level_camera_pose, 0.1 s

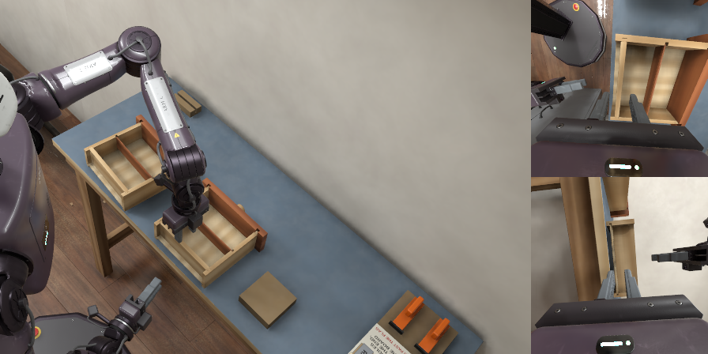R -109 1341 667, 49 -1 87, 0 -100 -1, 18. L -43 1225 762, 0 100 0, 70 0 71, 36. Base. Camera 1367, 10 78 62, 99 -13 0
R473835417549499587500400499018 L489806441500600500570500571036 B500500500

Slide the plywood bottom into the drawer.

L489804440500600500570500571036
